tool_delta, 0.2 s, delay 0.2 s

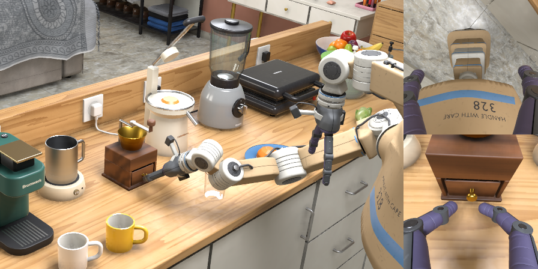R -47 957 1696, -60 61 53, 66 0 75, 28, tips 0 -26 145, 0 18 145. L 338 700 1360, 0 100 0, -6 0 100, 126, tips 0 75 146, 0 -74 147. Camera 1009, 4 43 90, 100 -10 0

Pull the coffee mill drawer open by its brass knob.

R502502514500500500502t500503501i500505502 L500500500500500500500
